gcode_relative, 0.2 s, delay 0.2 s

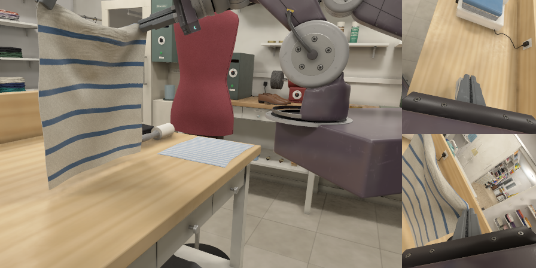R 483 421 1250, 35 87 -34, 48 14 86, 2. L 283 630 1259, -21 46 -87, 73 66 17, 2. Camera -385 535 1154, 93 -31 -22, -31 -95 4

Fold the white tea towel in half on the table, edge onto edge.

T1 G91 G1 X-18.6 Y-18.7 Z-15.3 A-5.5 B5.3 C1.8 S0.0
T2 G91 G1 X-19.2 Y-19.3 Z-15.7 A-3.1 B1.3 C0.9 S0.0
